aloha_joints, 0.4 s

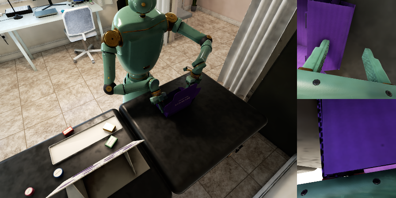R joints 46 28 -65 110 28 -96 97, 543 -107 694, 69 -1 -73, 1 100 -1, 9. L joints 81 37 -79 98 105 -100 90, 527 144 753, 0 -13 -99, 1 99 -13, 60. Torso joints 198. Base. Camera 1068 -556 1578, -57 35 -74, 54 84 -2
[1.422, 0.640, -1.382, 1.715, 1.841, -1.742, 1.564, 0.54, 0.797, 0.482, -1.137, 1.915, 0.491, -1.674, 1.700, 0.09, 0.198, 0.000, 0.000, 0.000]

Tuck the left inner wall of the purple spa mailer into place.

[1.373, 0.528, -1.369, 1.654, 1.767, -1.697, 1.586, 0.55, 0.793, 0.482, -1.152, 1.896, 0.459, -1.642, 1.703, 0.08, 0.198, 0.000, 0.000, 0.000]
